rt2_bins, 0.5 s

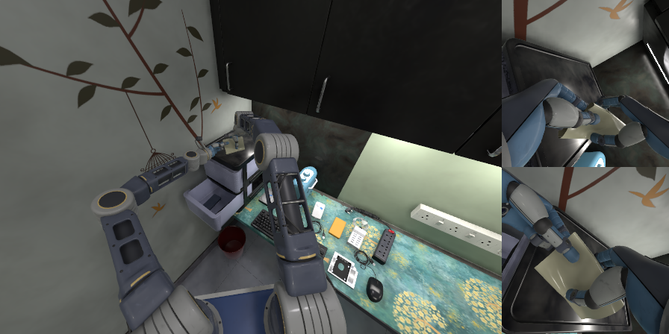R 918 -24 497, 0 0 -100, 95 32 0, 30, tips 13 18 104, 18 61 106, 3 61 105, -11 61 103. L 909 20 518, 26 -96 12, -89 -18 43, 0, tips 12 -33 106, 14 -43 105, 5 -38 53, -8 -36 47. Camera 147 -11 999, 75 -10 -65, -13 -99 0

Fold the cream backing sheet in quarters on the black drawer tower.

0 127 134 141 128 128 126 160 128 128 128 128 128 128 128 128 128 128 128 128 124 126 133 143 94 142 255 128 128 128 128 128 128 128 128 128 128 128 128
